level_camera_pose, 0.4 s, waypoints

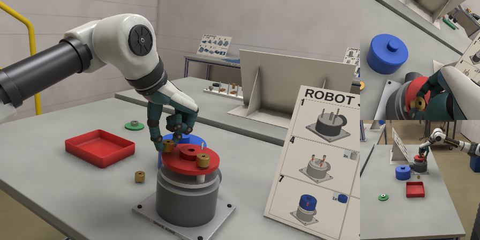R -7 233 524, 0 100 0, 77 0 64, 9, tips 15 29 124, 15 63 124, 6 44 67, -10 40 58, -21 40 53. Base. Camera 387, 3 33 94, 100 -8 0
R498558381500600500577500564009t500500500i500500500m500500500r500500500l500500500 B500500500

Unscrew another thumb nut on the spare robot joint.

R499558381500600500529500596000t501515496i502490497m500501497r499502498l500501498
